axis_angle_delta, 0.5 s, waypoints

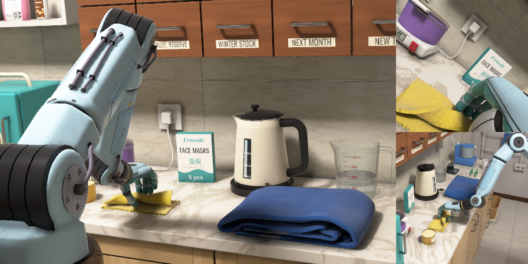R 522 640 34, 27 32 -91, 58 69 42, 31, tips 15 24 124, 21 70 125, 4 70 125, -13 70 122, -28 73 109. Camera 162 -934 561, 32 92 -22, 94 -34 -6

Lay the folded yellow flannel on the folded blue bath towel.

position: -2.0 -2.5 2.2; rotation: -0.78 0.63 0.00 7.3; gripper: 3.9; thumb: 0.0 -0.6 0.0; index: 0.0 0.5 0.0; middle: 0.0 0.6 0.0; ring: 0.0 0.6 0.0; little: 0.0 0.6 0.0
